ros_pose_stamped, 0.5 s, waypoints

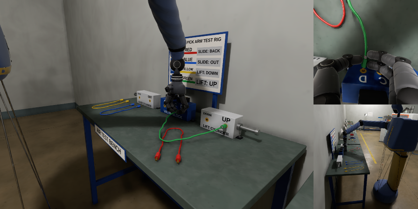R 853 -367 47, 0 0 -100, -5 100 0, 9, tips 0 -19 159, 15 12 160, -15 14 160. Base. Camera 201 -1026 336, 60 76 -25, 79 -62 0
pose: {position: {x: 0.8533, y: -0.3673, z: 0.0473}, orientation: {x: -0.024, y: 1.000, z: 0.000, w: 0.002}}
gripper: {position: 0.0092}
thumb: {thumb_x: 0.0000, thumb_y: -0.0187, thumb_z: 0.1587}
index: {index_x: 0.0152, index_y: 0.0122, index_z: 0.1602}
middle: {middle_x: -0.0152, middle_y: 0.0138, middle_z: 0.1603}
base: {forward: 0.0000, left: 0.0000, turn_left: 0.000}

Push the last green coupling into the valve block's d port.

pose: {position: {x: 0.8627, y: -0.3671, z: 0.0449}, orientation: {x: -0.023, y: 1.000, z: -0.001, w: 0.003}}
gripper: {position: 0.0000}
thumb: {thumb_x: 0.0000, thumb_y: -0.0153, thumb_z: 0.1573}
index: {index_x: 0.0152, index_y: 0.0098, index_z: 0.1587}
middle: {middle_x: -0.0152, middle_y: 0.0105, middle_z: 0.1585}
